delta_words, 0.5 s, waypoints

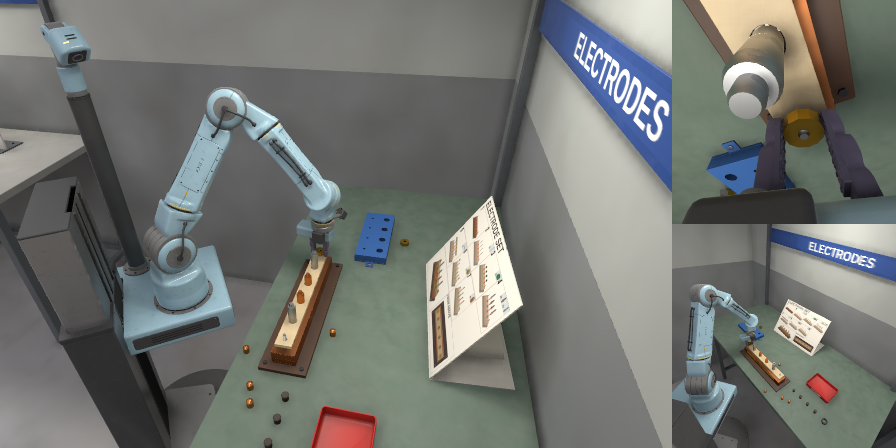R -45 786 1008, 0 100 0, -92 0 40, 28. Base. Camera 1734, -1 56 83, 100 1 0

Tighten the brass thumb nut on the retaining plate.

R left 6 near 6 cw 32 close 28 B500500500
